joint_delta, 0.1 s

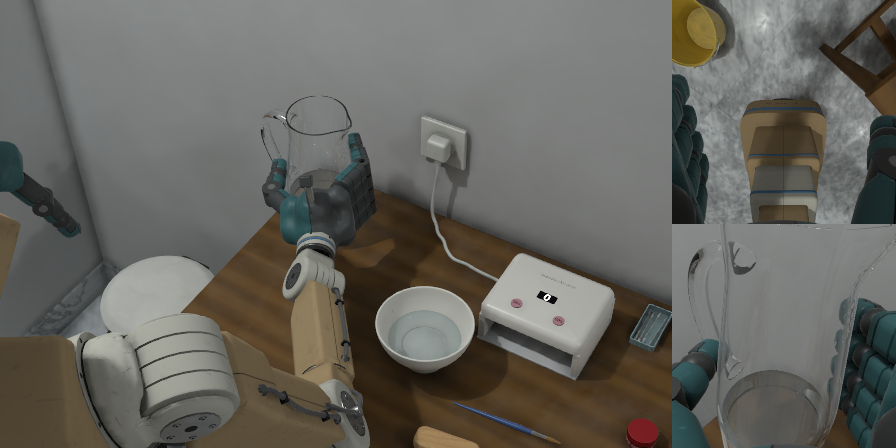R joints 16 26 64 63 12 48, 731 -513 152, 97 -25 0, -24 -96 10, 104, tips 0 -69 181, 43 61 183, 14 61 183, -14 61 183, -43 61 183. L joints 63 -9 60 4 -117 115, 620 -9 228, -1 0 -100, 0 -100 0, 156, tips 0 97 180, 43 -93 183, 14 -93 183, -14 -93 183, -43 -93 183. Torso joints 497. Camera -649 -286 1388, 70 -13 -70, -22 -98 -4

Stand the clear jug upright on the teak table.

R521496458410510587485t500527501i500488500m500488500r500488500l500488500 L500500501500500500500
